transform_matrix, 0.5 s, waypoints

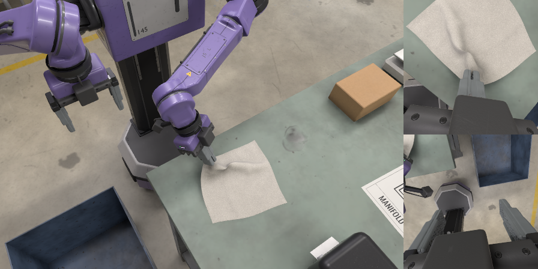R 443 -301 1153, 0 0 -100, 0 -100 0, 94. L 563 -96 946, 37 22 -90, 51 -86 0, 2. Camera 882 -317 1665, -46 29 -84, 53 85 0
right matrix: 1.000 -0.001 0.000 0.443 -0.001 -1.000 0.001 -0.301 0.000 -0.001 -1.000 1.153; gripper: 0.094
left matrix: 0.778 0.509 0.368 0.563 0.458 -0.861 0.222 -0.096 0.430 -0.005 -0.903 0.946; gripper: 0.002

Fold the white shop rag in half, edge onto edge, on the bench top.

right matrix: 1.000 -0.001 0.000 0.442 -0.001 -1.000 0.001 -0.301 0.000 -0.001 -1.000 1.153
left matrix: 0.850 0.514 0.118 0.623 0.522 -0.851 -0.054 -0.062 0.073 0.108 -0.991 0.961
